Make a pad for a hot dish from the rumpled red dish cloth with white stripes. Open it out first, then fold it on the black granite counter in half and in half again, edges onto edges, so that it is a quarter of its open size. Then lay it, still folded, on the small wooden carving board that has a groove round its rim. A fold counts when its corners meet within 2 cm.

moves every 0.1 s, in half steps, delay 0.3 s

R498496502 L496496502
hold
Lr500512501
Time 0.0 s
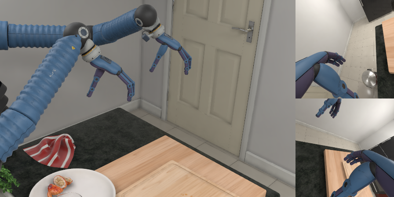C526 R473649559500600500600500498116t515473639i523611642m506611642r489611637e393656468 L527649619500600500400500502116t515527639i523389642m506389642r489389637e436645711

Lr499550491
Li501500500r500572464
Lr502560437
Lr502527446
hold
Lr501500492
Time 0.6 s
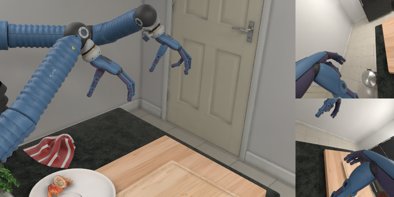C526 R473649559500600500600500498116t515473639i523611642m506611642r489611637e393656468 L527648619500600500400500502116t515527639i524389642m506389642r490463600e436645711

hold
hold
Rr500488501
Rr499450491
Ri501500500r500428464
Rr502440437
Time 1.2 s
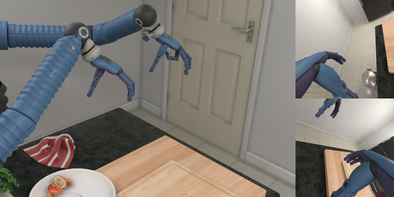C526 R473649559500600500600500498116t515473639i523611642m506611642r489611638e393656468 L527649619500600500400500502116t515527639i524389642m506389642r491468571e436645711

Rr502473446
hold
Rr501500492
hold
R496490502 L498490502e501510486
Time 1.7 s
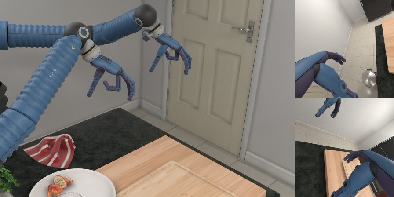C526 R473649559500600500600500498116t515473639i524611642m506611642r491532575e393656468 L527649619500600500400500502116t515527639i524389642m506389642r491468571e436645711

R496476502e507508514 L498476502e502516474
R496458502e512508523 L496460502e499512464
R496448504e512494525 L496446502e499498460
R496444504e510482521 L496442502e497490460
R496452504e507482517 L496452500e497488464
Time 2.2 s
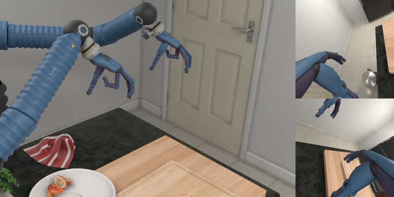C526 R473646559500600500600500498116t515473639i524611642m506611642r491532571e394656469 L527645619500600500400500502116t515527639i524389642m506389642r491468571e436647709

R498458502e503482514 L498460502e498486472
R500462502e503482512 L498464502e496486474
R500460502e505482514 L498460502e498486472
R498464504e505488516 L498464502e498490470
R496472504e503496516 L498474502e496498468
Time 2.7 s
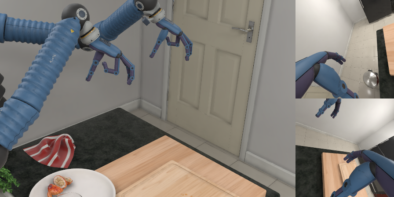C526 R472634559500600500600500498116t515473639i524611642m506611642r491532571e396652474 L527633619500600500400500502116t515527639i524389642m506389642r491468571e435644701

Re501504514 L498486502e494508468
Le496510478
hold
hold
R498492502
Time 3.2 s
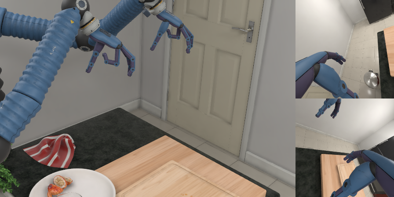C526 R473627560500600500600500498116t515473639i524611642m506611642r491532571e397648477 L527626619500600500400500502116t515527639i524389642m506389642r491468571e434642695

Rt500501501i500499500m500499500 Lt500499501i500501500m500501500
R496496494t500504502i500495500m500495500 L490498499500506500500t500496502i500505500m500505500
R493500486500502500500t500507502i500492500m500492500e482490477 L481506493500514500500t500493502i500508500m500508500e499500514
R490504471500506500500t500510502i500490500m500490500e469476458 L471516482500526500500t500490502i500510500m500510500e497496534
R487508459500508500500t500511501i500490500m500490500e456468445 L460524473500536500500t500489501i500510500m500510500e497492542
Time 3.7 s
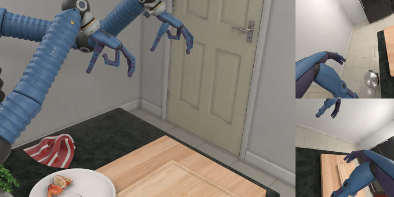C526 R473628559500600500600500498116t515474639i524609642m506609642r491532571e397649477 L527627618500600500400500503116t515526639i524391642m506391642r491468571e434644694

R482510445500510502500t500509503i500490500m500489500e445468440 L449534466500546502500t500491503i500510500m500511500e493514535
R481514437500510502500t500511501i500490500m500489500e442482444 L441540460498554502500t500489501i500510500m500511500e491534517
R481516433500510502500t500511500i500490500m500489500 L436544455498558502500t500489500i500511500m500511500
R481516433500510502500t500510498i500489500m500490500 L438544455500558502500t500490498i500511500m500511500
R481516433500512502500t500502499i500489500m500490500 L439544457500558504500t500498499i500511500m500510500
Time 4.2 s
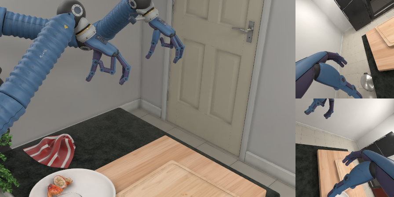C526 R469631546499600500600501491086t515491644i524592642m506592642r491532571e384642463 L516635610500600501407499538086t515509644i524408642m506408642r491468571e432646704

R481516433500512502500t500502500i500489500m500489500 L437544457500558504500t500498500i500510500m500510500
R481514437500512500500t500503498i500490500m500489500 L434544455498558502500t500497498i500510500m500511500
R482514441500512500500t500506499m500489500 L432544453498558502500t500494499i500510500m500510500
R482516449498512502500t500506501i500495500m500495500 L428544447500558502500t500494500i500505500m500505500
R481516455498512502500t500508501i500496500m500497500 L423544442500558502500t500492501i500504500m500503500
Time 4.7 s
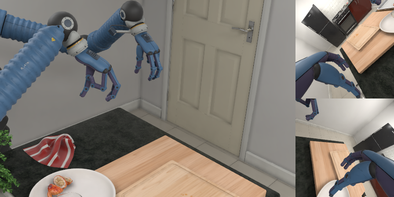C526 R465637528497600501598503481062t515498643i524575642m506575642r491532571e369642453 L500648598499600503439497579062t515502643i524425642m506425642r491468571e429658703

R481514463500512500500t500510501 L417544438500558502500t500490501
R481514467500512500500t500511501i500498500 L413544438498558502500t500490501
R482514471500512500500t500504501i499496499m500497499r500500499 L411542437498556502500t500494501i499503499m500504499r500500499
R482514471500512500500t500499500i500499500m501500500r500500499 L413544436500556502500t500499500i499500500m501500500r500500499
R482514471498512500500t500501500i500501500r500499500e462488481 L413542436500556502500t500498500i500499500m500499500r500501500
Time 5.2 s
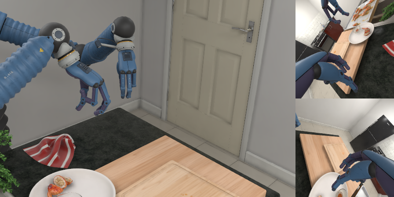C526 R461641517497600501596503471045t515509644i524568642m506568642r491532571e360641448 L482659584500600504482497598044t515491644i524432642m506432642r491468571e427665698

R480514471498512500500t500505501i500499500m500498500r499500500e463490483 L413544436500556502500t500493501i500502500m500502500r500500499
R480514471500512500500t500517501i499493498m499493497r500501497e461492483 L413544438500554500500t500499500i501499500m500499500r500500501
R482514475500512500500t500500499i500501500m500501500r500501500 L413544440500552500500t499500500i500499500m500499500
R482514479500512500500t500497499r500500501 L412550445498548502500r500500501e499500462
R485514483500512500500r500499502 L414552450498544502500e502496468
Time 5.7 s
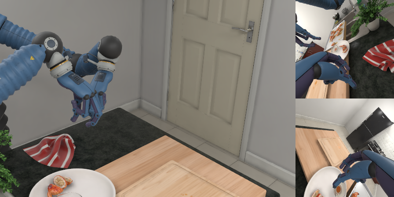C526 R456646509497600501592503460036t515515645i523566642m506566642r491531570e350639443 L459672567501600503534496594034t515483645i523434642m506434642r491469570e424673686

R487510487500510500500 L423550462500538500500e493508464
R487508493498510500500 L429546467500530502500e487520461
R490506497 L448532476500522502500e496502476
R494504498500504500500 L467520486500514500500e507482491
R496498500 L484506495e510480497
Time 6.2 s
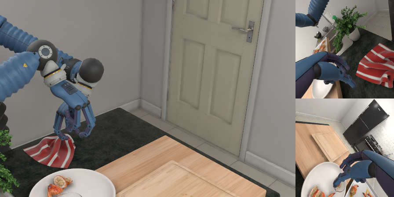C526 R452651503497600502587503450038t515515645i524568642m507568642r491531570e342637440 L436687552502600503570497572038t514485645i523432642m506432642r491469571e422676675

Le504492496
hold
L498496502
hold
hold
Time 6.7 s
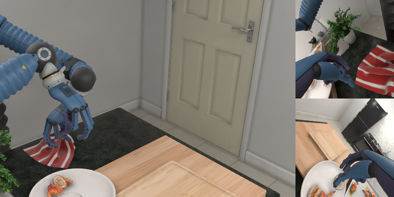C526 R452652502497600502586504449038t515515645i524568642m507568642r491531570e342637440 L431690550503600503574496567038t514485645i523432642m506432642r491469571e423674675

L496494502
R496492504 L496492504
hold
R496494504
hold
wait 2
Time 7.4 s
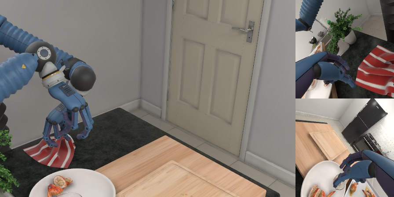C526 R451652502497600502586503449038t515515645i524568642m507568642r491531570e342637440 L431690550502600502574497567038t514485645i523432642m506432642r491469571e423674675

Re492486495
Re487470491
Re487466491
Re489470493
Re492472495
Re494474496
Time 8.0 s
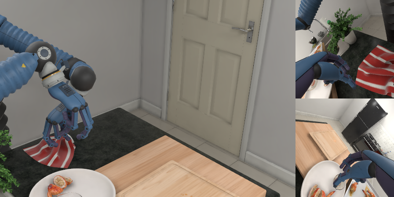C526 R451652502497600502586503449038t515515645i524568642m507568642r491531570e340632439 L431690550502600503574497567038t514485645i523432642m506432642r491469571e423673675

Re494476496
Re490474495
Re490476495
Re492476497
Re496482498
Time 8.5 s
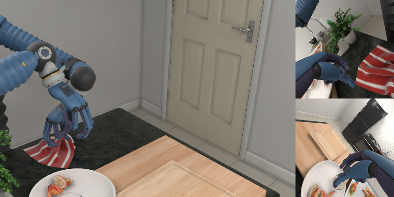C526 R451652502497600502586503449038t515515645i524568642m507568642r491531570e339626438 L431690550502600502574497567038t514485645i523432642m506432642r491469571e423674675

Re494480496
Re494480496
hold
Re496482498 Le500498494
Re494478498 Le499500490
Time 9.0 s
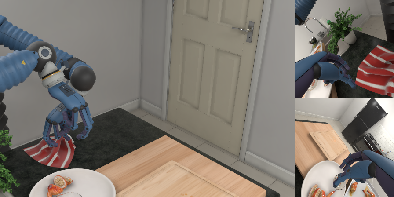C526 R451652502497600502586504449038t515515645i524568642m507568642r491531570e338620437 L431690550502600503574497567038t514485645i523432642m506432642r491469571e423673675

hold
Re496484498 Le499500488
Re496480500
Re496480500
Re496484500
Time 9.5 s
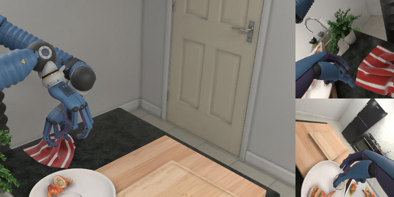C526 R451652502497600502586504449038t515515645i524568642m507568642r491531570e337614437 L431690550502600503574497567038t514485645i523432642m506432642r491469571e423674675

Re496484500
Re496484500
Re496480500
hold
Re496482500
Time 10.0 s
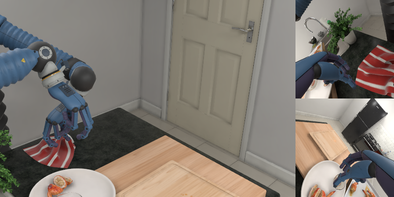C526 R451652502497600502586503449038t515515645i524568642m507568642r491531570e336610437 L431690550502600503574497567038t514485645i523432642m506432642r491469571e423674675

Re498478502
Re498480502
Re498480502
Re498482502
Re498482502
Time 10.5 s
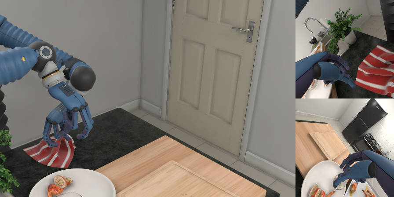C526 R451652502497600502586504449038t515515645i524568642m507568642r491531570e335603437 L431690550502600502574497567038t514485645i523432642m506432642r491469571e423674675

Re496476502
Re496476502
Re498474504
Re498474504
Re498474504
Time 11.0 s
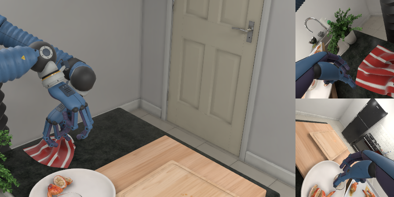C526 R451652502497600502586504449038t515515645i524568642m507568642r491531570e334598438 L431690550502600503574497567038t514485645i523432642m506432642r491469571e423674675

Re498474504
Re498470506
Re498470506
hold
hold
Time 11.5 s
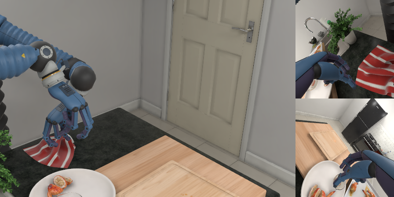C526 R451652502497600502586503449038t515515645i524568642m507568642r491531570e334591439 L431690550502600502574497567038t514485645i523432642m506432642r491469571e423674675

hold
hold
hold
L496508502500502500500
L494520504500504500500
L494540504500504500500
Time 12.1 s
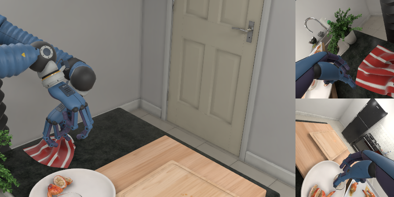C526 R451652502497600502586504449038t515515645i524568642m507568642r491531570e333587440 L431690550502600503574497567038t514485645i523432642m506432642r491469571e423674675

L494556502498506500500
L492564503498506500500
L492560503500506500500
L494550502
L496536500
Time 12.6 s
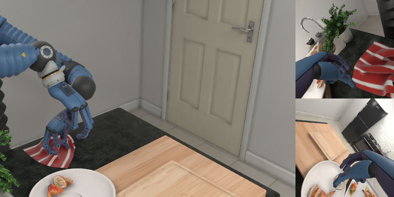C526 R451652502497600502586504449038t515515645i524568642m507568642r491531570e333587440 L430702550502600502577497564038t514485645i523432642m506432642r491469571e420679676

L498522502
L496514502
hold
L498500502t501500500
hold
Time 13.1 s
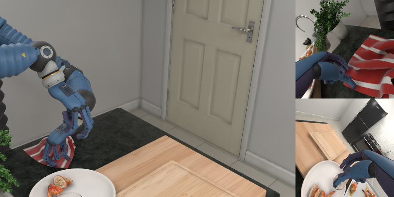C526 R451652502497600502586504449038t515515645i524568642m507568642r491531570e333587440 L430711550502600502578497563038t514485645i523432642m506432642r491469571e418683676

hold
Lt501499500i500501500m500501500
Lt500495500i500504500m500505500
hold
Lt500495500i500504500m500505500
Lt500495500i500504500m500505500
Lt500495500i500504500m500505500
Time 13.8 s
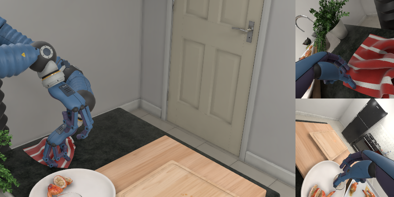C526 R451652502497600502586504449038t515515645i524568642m507568642r491531570e333587440 L430711550503600502578497563034t514484644i523434642m506435642r491469571e418684676

Lt501495500i500504500m500505500
Lt501495500i500504500m500505500
Lt501495500i500504500m500505500
Lt500495500i500505500m500505500
Lt500495500i500505500m500505500
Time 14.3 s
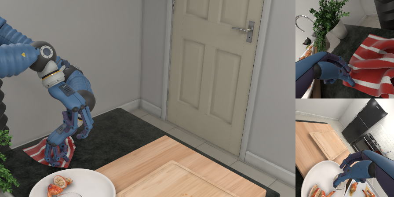C526 R451652502497600502586503449038t515515645i524568642m507568642r491531570e333587440 L430711550503600502578497563023t514479644i523440642m506442642r491469571e418683676

Lt500495500i500505500m500505500
Lt500495500i500505500m500505500
Lt501495500i500505500m500505500
Lt501495500i500505500m500505500
Lt501495500i500505500m500505500
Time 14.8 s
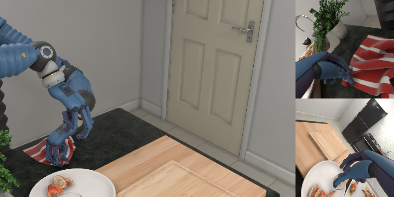C526 R451652502497600502586503449038t515515645i524568642m507568642r491531570e333587440 L430711550503600502578497563011t514474644i524447642m506450642r491469571e418683676

Lt500495500i500505500m500505500
Lt500495500i500505500
Lt500499500i500503500m500501499
Lt501493500i499502499m500504498r500500499
Lt501488499i498504497m499506496r500500496
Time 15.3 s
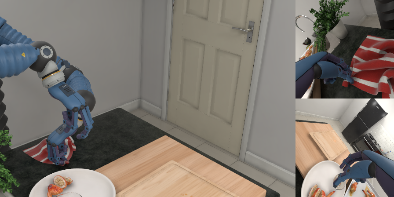C526 R451652502497600502586504449038t515515645i524568642m507568642r491531570e333587440 L430711550503600502578497563000t515471644i524455643m506457643r491469571e418683676

Lt501484499i498506497m499508496
Li498506497r500500496
Lr500499496
hold
Lr500499496
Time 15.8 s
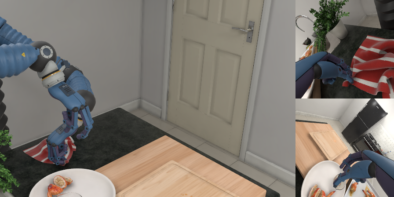C526 R451652502497600502586504449038t515515645i524568642m507568642r491531570e333587440 L430711550503600502578497563000t514470644i524457642m506457643r491469567e418684676

Lr500499497
Lr500499497
Lr500499497
Lr500499497
Lr500498498
